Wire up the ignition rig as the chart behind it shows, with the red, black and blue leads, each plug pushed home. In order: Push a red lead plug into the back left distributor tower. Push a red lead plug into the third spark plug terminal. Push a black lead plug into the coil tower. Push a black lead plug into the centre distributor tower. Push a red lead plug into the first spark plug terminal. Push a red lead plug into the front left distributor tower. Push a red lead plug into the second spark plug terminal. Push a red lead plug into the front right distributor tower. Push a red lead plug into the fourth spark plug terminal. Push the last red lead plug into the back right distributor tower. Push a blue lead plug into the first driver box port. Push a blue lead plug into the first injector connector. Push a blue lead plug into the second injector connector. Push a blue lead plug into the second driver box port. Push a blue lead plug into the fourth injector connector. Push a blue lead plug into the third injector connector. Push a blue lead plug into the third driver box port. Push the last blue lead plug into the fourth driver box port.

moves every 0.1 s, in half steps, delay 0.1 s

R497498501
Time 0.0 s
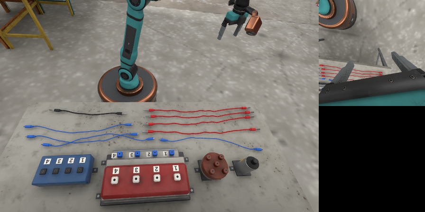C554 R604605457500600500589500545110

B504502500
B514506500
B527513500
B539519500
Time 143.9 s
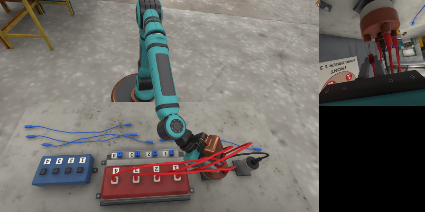C554 R565640287579541454551500586014

R499510503
R499510503
R501512502
R502514503
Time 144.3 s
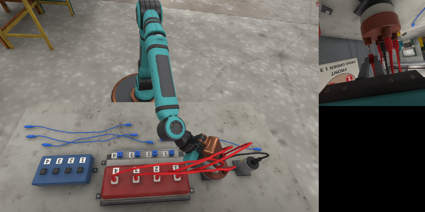C554 R565642287579541454551500586014

R500514504
R500514504
R501516502
R499516503
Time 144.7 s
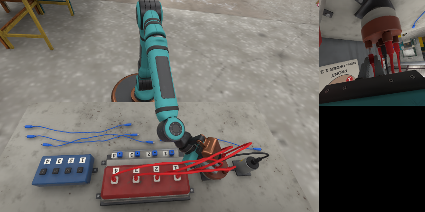C554 R565644287578541453551501586014

R499514503
R500516504
R500520504
R500524504
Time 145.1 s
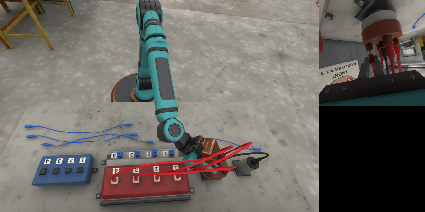C554 R565646287579540453551501586014

R500524504
R499524503
R499520503
R499514503
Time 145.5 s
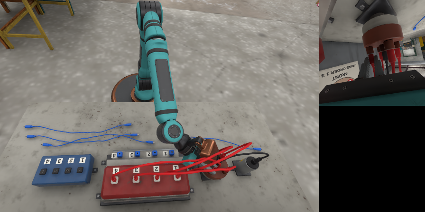C554 R565648287579540453551501586014

R501498502501500502500
hold
hold
hold
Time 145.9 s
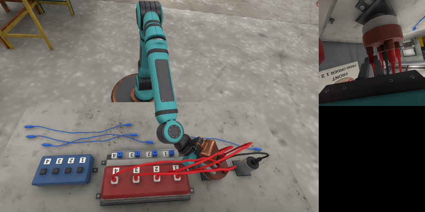C554 R565648287579540453551501586014

hold
hold
R500498504501500502500
hold
R499500503
hold
hold
R501496502500500500500
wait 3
R499498503500500500514
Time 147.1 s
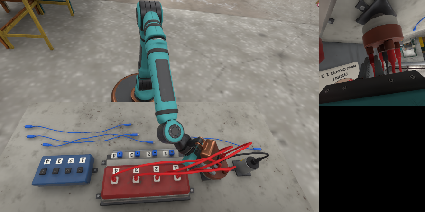C554 R565648287578541453551500586014

R499498503500500500510
hold
R501496502
R496494505
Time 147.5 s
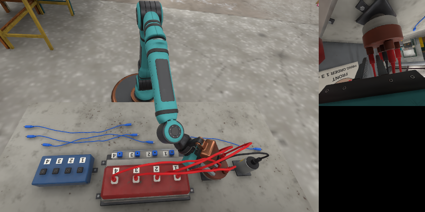C554 R565648287578541453551500586024

R484490512
R465482523
R443470536
R420458550
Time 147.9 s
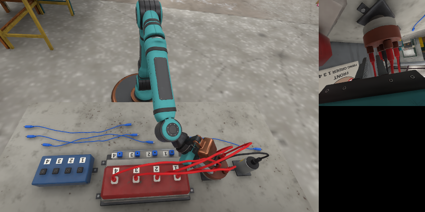C554 R562647289578541453551500586024

R401448561
R387442565
R383440569
R382440572502498503500
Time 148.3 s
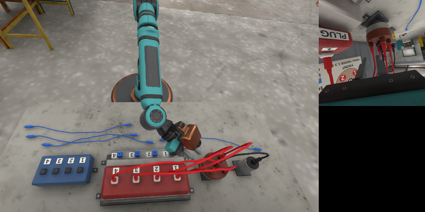C554 R546639298578541453551500586024

R388440578506496510500
R407450586512490521500
R440466588520484539500
R472486589529478555500
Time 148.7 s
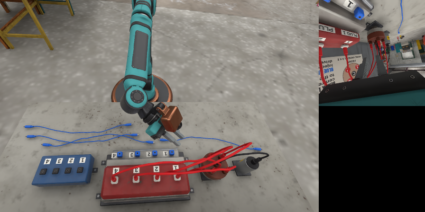C554 R529630310577547457549500587024

R503504587531476567500
R519516582531474572500
R528526577529474573500
R531534570526474574500
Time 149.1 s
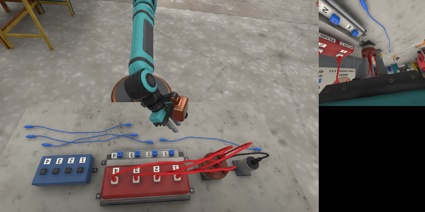C554 R529631324560577476536500593024

R527546562524474576500
R516556548521474577500
R497566526518474578500
R478570503515474577500
